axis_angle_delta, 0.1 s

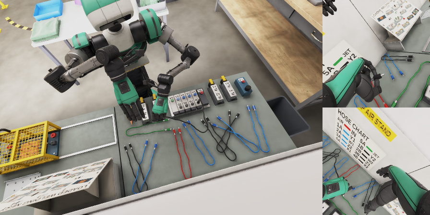R 549 -58 440, 0 0 -100, 100 0 0, 96, tips 15 -12 123, 21 106 124, 4 106 125, -13 107 122, -28 104 102. L 537 11 204, 20 -18 -96, -74 61 -27, 3, tips 17 -33 107, 20 -57 107, 7 -45 63, -10 -43 56, -22 -42 51. Base. Camera 883 -40 992, -45 11 -89, 41 91 -9

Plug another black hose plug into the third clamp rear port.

right position: 0.0 0.0 0.0
left position: -0.7 0.3 -0.2; rotation: 0.42 -0.73 -0.54 8.3; gripper: 0.0; thumb: 0.0 -0.7 -0.4; index: 0.0 0.7 -0.3; middle: 0.0 0.0 0.0; ring: 0.0 0.0 0.0; little: 0.0 0.0 0.0
base: 0.0 0.0 0.0
